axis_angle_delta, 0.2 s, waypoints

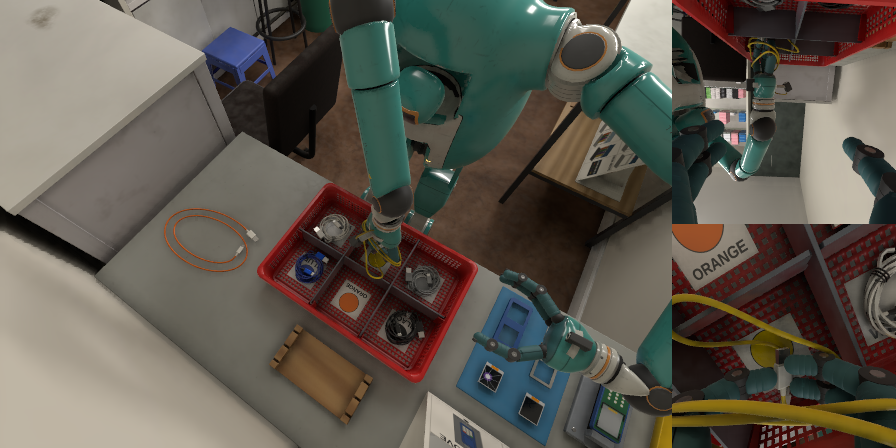R 389 75 851, 1 0 -100, -42 -91 0, 7, tips 0 -14 129, 12 8 129, -12 12 132. L 439 325 1017, 1 -100 -8, 100 1 0, 110, tips 0 64 145, 12 -63 146, -12 -63 147. Base. Camera 707 174 1620, -37 -26 -89, -56 83 -1

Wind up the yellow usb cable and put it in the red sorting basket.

right position: 0.0 0.2 -0.1; gripper: 0.0; thumb: 0.0 0.3 -0.2; index: 0.0 -0.1 0.0; middle: 0.0 -0.5 -0.3
left gripper: 11.0; thumb: 0.0 0.0 0.0; index: 0.0 0.0 0.0; middle: 0.0 0.0 0.0
base: 0.0 0.0 0.0
